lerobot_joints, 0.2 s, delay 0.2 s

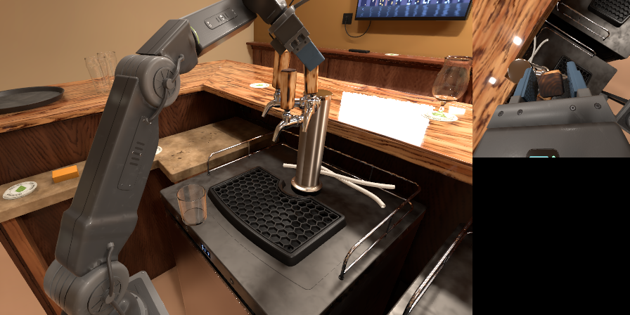R joints -21 30 48 -40 86 66, 547 45 425, 45 -51 -73, -74 -67 2, 52. Camera 31 -350 523, 52 70 -48, 79 -61 -3
{"j1.pos": -21.0, "j2.pos": 30.0, "j3.pos": 47.6, "j4.pos": -39.9, "j5.pos": 86.0, "j6.pos": 65.7, "grip.pos": 55}

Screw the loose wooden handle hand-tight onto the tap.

{"j1.pos": -20.4, "j2.pos": 26.1, "j3.pos": 53.5, "j4.pos": -37.7, "j5.pos": 79.2, "j6.pos": 59.2, "grip.pos": 55}
